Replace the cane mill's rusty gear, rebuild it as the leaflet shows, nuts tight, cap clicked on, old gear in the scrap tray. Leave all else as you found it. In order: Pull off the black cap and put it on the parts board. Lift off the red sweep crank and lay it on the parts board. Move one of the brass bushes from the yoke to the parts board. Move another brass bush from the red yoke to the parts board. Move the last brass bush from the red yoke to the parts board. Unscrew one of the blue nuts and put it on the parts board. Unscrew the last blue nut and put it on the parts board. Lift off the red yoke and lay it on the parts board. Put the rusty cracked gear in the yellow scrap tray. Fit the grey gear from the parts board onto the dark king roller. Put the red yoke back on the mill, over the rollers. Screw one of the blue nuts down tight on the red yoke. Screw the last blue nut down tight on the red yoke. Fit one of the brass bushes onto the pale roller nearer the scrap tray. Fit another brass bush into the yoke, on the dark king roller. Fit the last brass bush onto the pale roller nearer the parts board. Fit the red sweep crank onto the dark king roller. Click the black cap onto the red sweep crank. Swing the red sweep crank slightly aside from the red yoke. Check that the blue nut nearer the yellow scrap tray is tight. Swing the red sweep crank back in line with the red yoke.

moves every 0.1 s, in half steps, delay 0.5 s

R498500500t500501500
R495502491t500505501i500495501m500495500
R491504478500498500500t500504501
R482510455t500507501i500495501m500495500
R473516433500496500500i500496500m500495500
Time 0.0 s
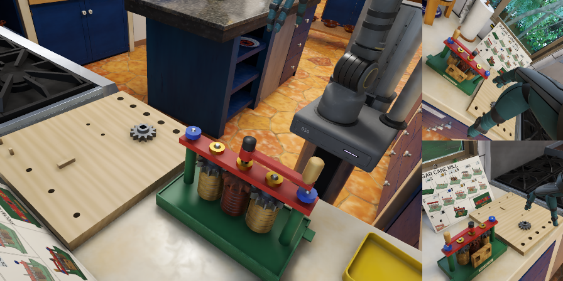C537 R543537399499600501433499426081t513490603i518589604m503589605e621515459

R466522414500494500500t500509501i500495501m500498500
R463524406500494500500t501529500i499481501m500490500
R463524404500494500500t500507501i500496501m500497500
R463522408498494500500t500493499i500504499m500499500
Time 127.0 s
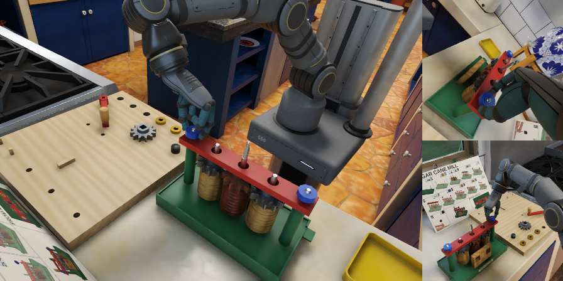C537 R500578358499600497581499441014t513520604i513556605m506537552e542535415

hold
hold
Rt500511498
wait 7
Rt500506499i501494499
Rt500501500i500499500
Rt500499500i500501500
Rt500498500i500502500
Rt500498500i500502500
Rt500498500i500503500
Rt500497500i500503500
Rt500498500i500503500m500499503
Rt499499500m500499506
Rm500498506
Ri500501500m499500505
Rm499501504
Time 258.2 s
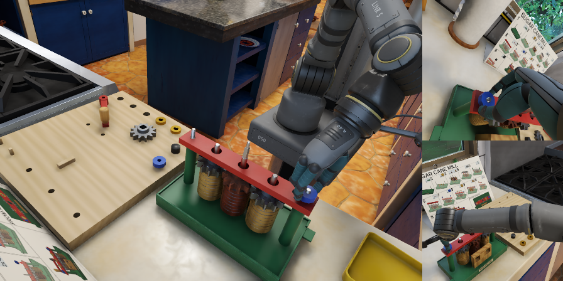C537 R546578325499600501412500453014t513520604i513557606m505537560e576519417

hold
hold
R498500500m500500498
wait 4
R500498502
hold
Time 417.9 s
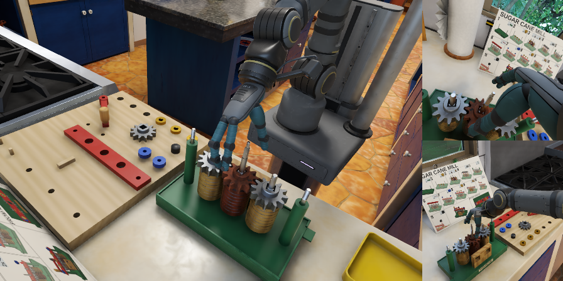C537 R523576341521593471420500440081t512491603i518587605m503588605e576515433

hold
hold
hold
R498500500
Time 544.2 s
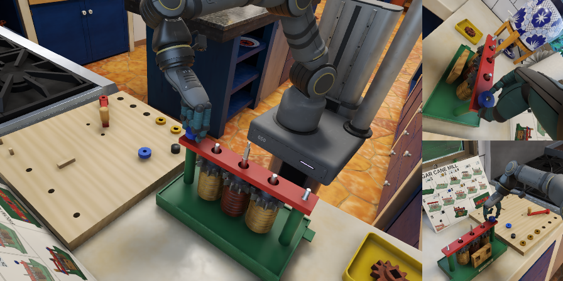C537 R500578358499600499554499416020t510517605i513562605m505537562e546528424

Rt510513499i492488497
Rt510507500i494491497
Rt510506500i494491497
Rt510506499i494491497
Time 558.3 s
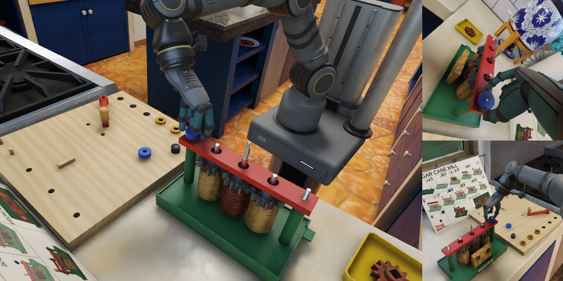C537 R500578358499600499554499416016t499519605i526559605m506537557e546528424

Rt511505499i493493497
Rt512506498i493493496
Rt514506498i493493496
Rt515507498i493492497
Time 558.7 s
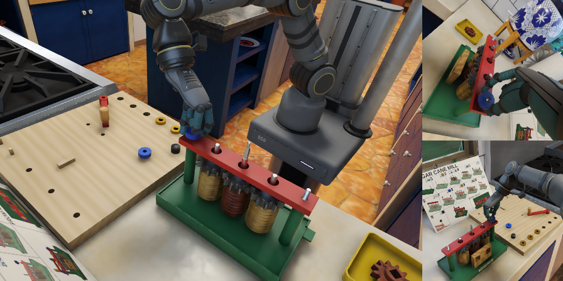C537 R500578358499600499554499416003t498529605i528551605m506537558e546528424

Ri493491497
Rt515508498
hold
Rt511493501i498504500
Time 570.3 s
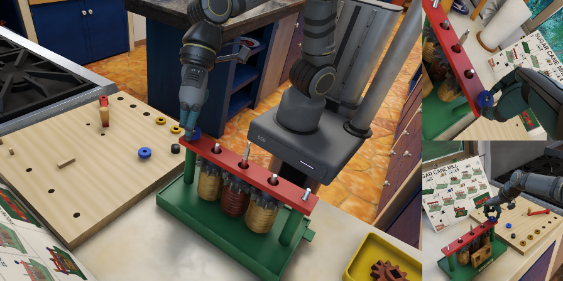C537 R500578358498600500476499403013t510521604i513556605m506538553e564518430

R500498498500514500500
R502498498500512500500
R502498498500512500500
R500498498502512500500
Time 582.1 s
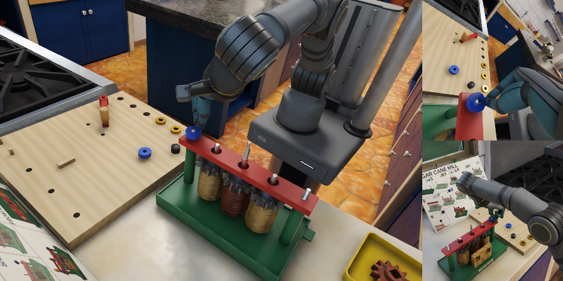C537 R502578362501600500469500595000t509538603i515537603m505537553e558532403

R498496502500492500500i502491496
R500496500500484500500
R500496500500478500500
R500494500498474500500t504500500i500501500m500500501
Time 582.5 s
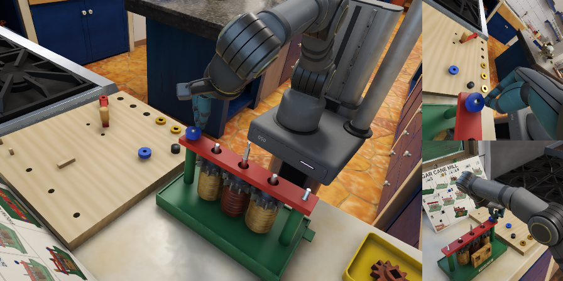C537 R502577362501600500469500595000t509537603i515537603m505537553e558532403

R500494502500474500500m500500503
R500494502500472500500t504501500m500499505
R500494502500472500500t504503500i500499500
R500494502500472500500t504504499
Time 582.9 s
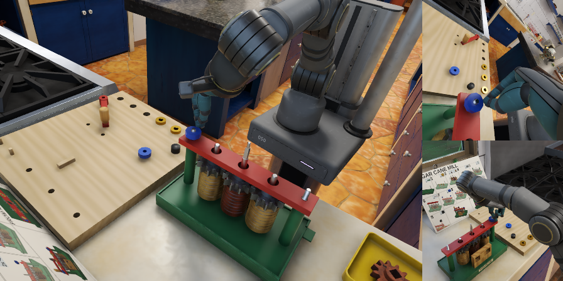C537 R502577362500600501465500594000t509537603i515537603m505537553e559531404

R500494502500474500500t504503499i500501500m500500501
R500494502500474500500t504501500i500501500m500500502
R500494500500474500500t504507498i501495498m500500501
R500494500500474500500t504508497i501493497m500500498
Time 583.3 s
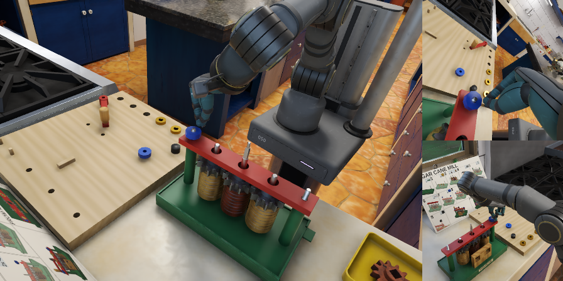C537 R503576362500600500450500587000t509536603i515537603m505537555e562528407

R500494500500474500500
R498496502500472500500i501493497
R498496502500472500500m500500497
R498496502500472500500
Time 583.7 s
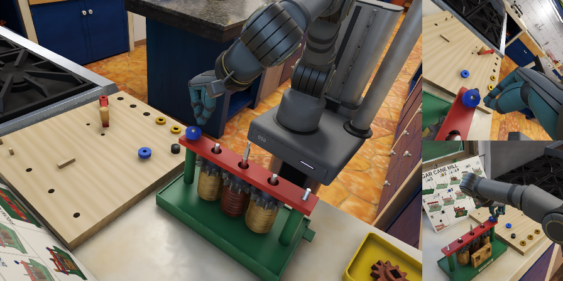C537 R503575362500600501436500577000t510537603i515538604m505536558e564525411

R500494500500474500500t504501500i500499499m500501498
R500494500500474500500i500499500m500500501
R500494500500474500500t504504499i501496498m500500503
R498494500498474500500t504508497i501493497m500500501
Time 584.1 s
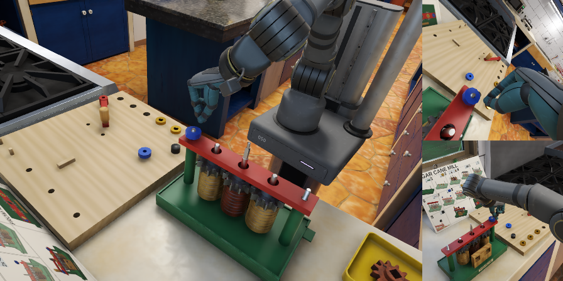C537 R503574362500600501425500566000t509538603i515538604m505537556e566522414

R498496500498474500500m500501499
R498496500500474500500m500500498
R498496498500472500500m500500498
R496494497500472500500m500500498
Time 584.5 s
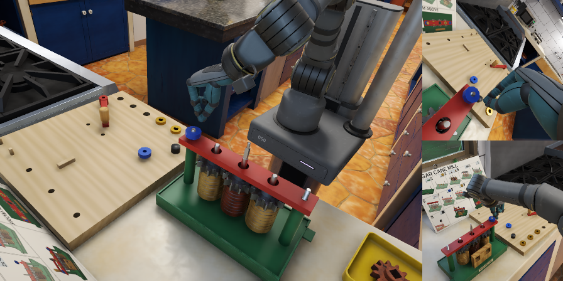C537 R503573362500600501415499552000t509537603i515538604m505537554e568520418

R496496497500472500500
R498496498500474500500m500501499
R498498498500474500500
R498496498500474500500
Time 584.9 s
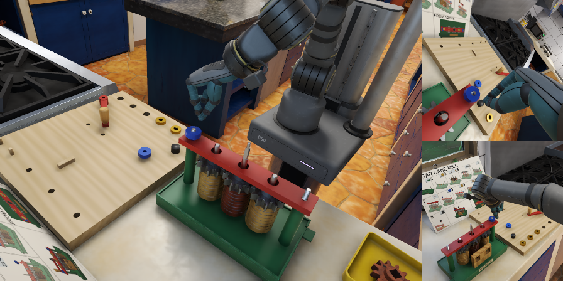C537 R503573362500600501407500538000t509538603i515538604m505537555e570518422

R496496497500474500500
R496496497500474500500
R496498497500472500500
R497498495500472500500
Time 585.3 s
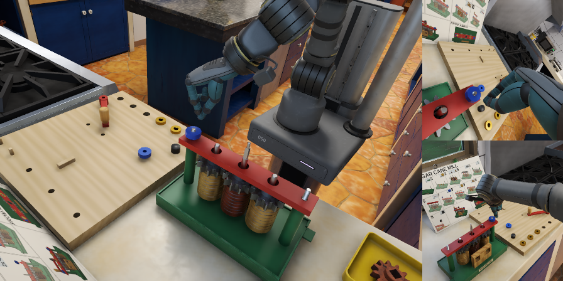C537 R503572362500600501402499521000t509538603i515538604m505538553e572517425

R497498495500472500500
R497498495498474500500
R496500497498474500500
R496498497500474500500
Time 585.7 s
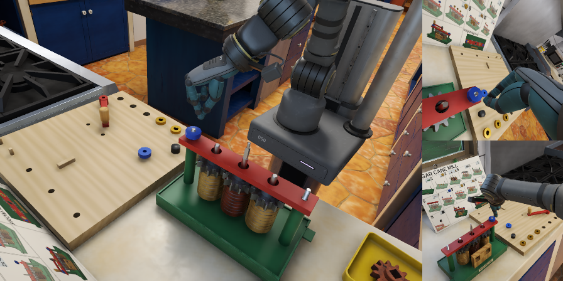C537 R503571361499600501400499506000t509538603i515538604m505538553e573516428

R497498495500474500500
R497498495500474500500
R497500495500472500500
R496500497500472500500
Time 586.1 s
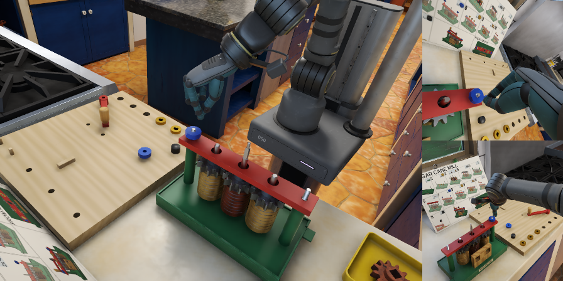C537 R503571361499600501401499488000t509538603i515538604m505538553e574516430

R496500497500472500500
R496498497500474500500
R497498495500474500500
R497498495500474500500
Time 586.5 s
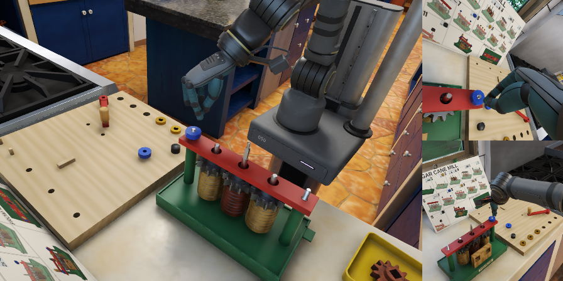C537 R503571360499600501404499473000t509538603i515538604m505538553e575516431

R497500495500474500500
R496500497500472500500
R496500497500472500500
R499498496500472500500
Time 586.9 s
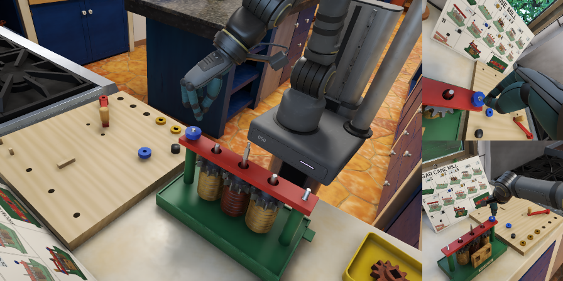C537 R502571359499600501410499457000t509538603i515537604m505538553e575515433

R497498495500474500500
R497498495498474500500
R497500495498474500500
R497500495500474500500
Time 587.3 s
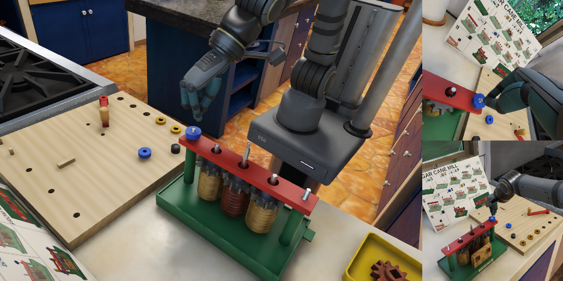C537 R502571359498600501418499443000t509538603i515537604m505538553e575515433

R497500495500474500500
R498498498500482498500
hold
hold
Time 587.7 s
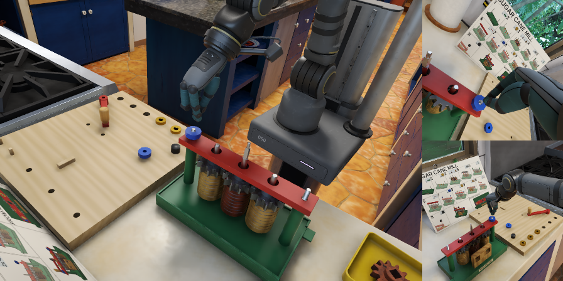C537 R502571358498600501429499430000t509538603i515537604m505538553e574516433

R498500500500500500500
hold
hold
hold
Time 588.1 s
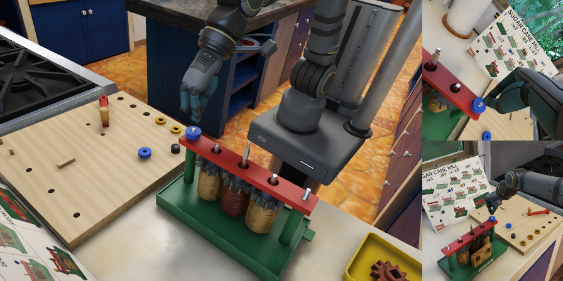C537 R501571357498600500440499420000t509538603i515537604m505538553e572516432

R498500502
hold
hold
R498500500
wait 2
Rt504505499i501496499
Rt503494502i499510503m500497509
Rt503479504i498531504m499505533
Rt500462503i499542503m498533550
Rt502464501i503543498m499547543
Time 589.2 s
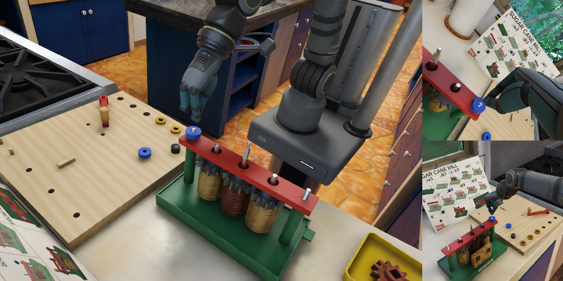C537 R501571357499600500441499419000t509538603i515537604m505538553e572516432

Rt502472497i503527496m499544520
Rt502482496i502513497m500523503
Ri502505498m500514499
hold
hold
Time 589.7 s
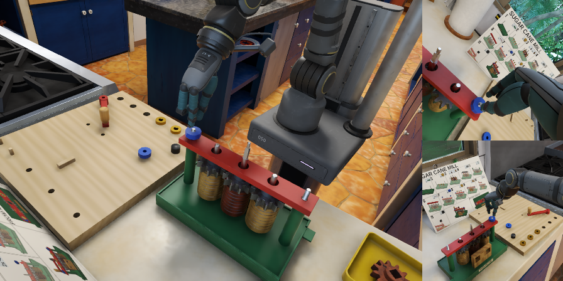C537 R501571357499600500441499419018t511521607i514561608m504541585e572516432

hold
hold
hold
hold
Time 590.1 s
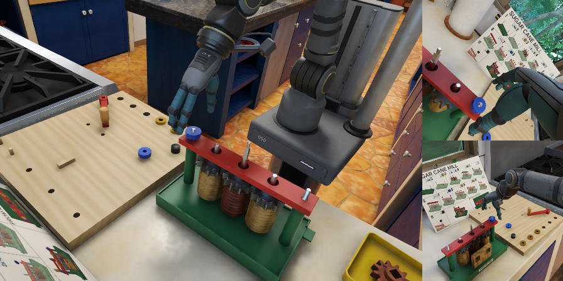C537 R501571357499600500441499419081t513491604i517588605m504585605e572516432

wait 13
R498504500t500511502i500496500m500494500
R498508500t500517502i500490500m500489500
R498514500t500516501m500488500
R498518500t500511500i500494499m500488500
R496520499t500503500i500493499m500488500
R496522499t500504500i500497500m500495500
R498522500i500496500m500495500
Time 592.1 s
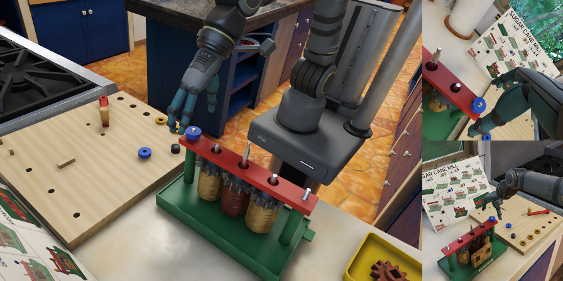C537 R501571357499600500441499419078t513494604i518583606m504587605e572516432

R498522500t500502500i500500499m500499500
R498518500t500505500i500497500m500498500
R498514500t500499500i500500499
Rt500504499i500497500m500498499
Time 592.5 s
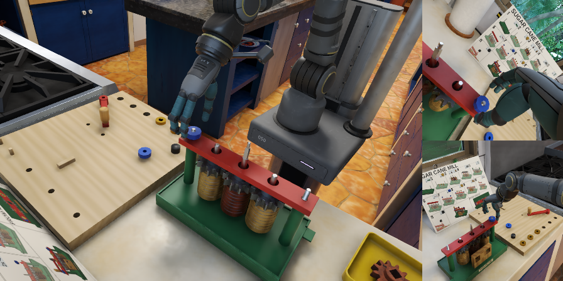C537 R501574357499600500441499419052t513507605i518572606m504571605e572516431

Rt500499500i500499500m500499500
hold
hold
R500498502t500503500i500497500m500497500
